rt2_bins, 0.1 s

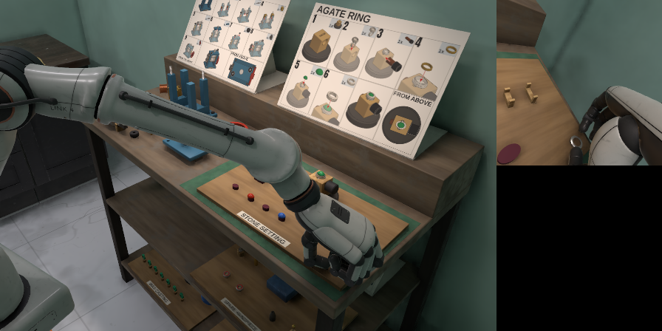R 442 -611 15, 0 1 -100, 28 -96 -1, 16, tips 24 40 155, 25 93 157, 9 62 105, -14 57 94, -30 56 84. Camera -127 -764 641, 70 44 -55, 53 -85 0

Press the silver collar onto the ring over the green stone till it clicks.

0 129 128 127 128 128 128 226 128 128 128 128 128 128 128 128 128 128 128 128 128 128 128
